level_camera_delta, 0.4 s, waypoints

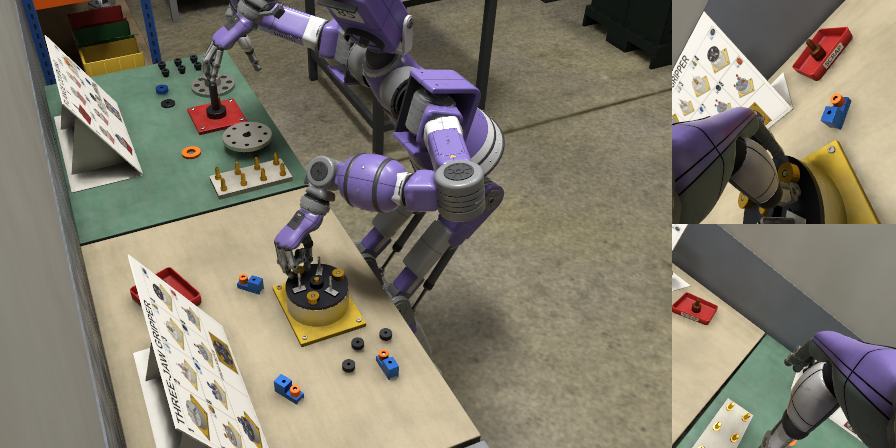R -266 879 1648, 0 100 0, -90 0 -43, 96, tips 15 -12 123, 21 106 124, 4 106 125, -13 107 122. L -107 1122 1206, 14 97 -20, 83 0 55, 13, tips 15 -27 125, 15 -66 126, 6 -43 74, -10 -40 66. Base. Camera 1211, -1 64 77, 100 2 0

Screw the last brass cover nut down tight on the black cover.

L501500501500549500487t501476492i504526490m500500498r500500497 B500500500
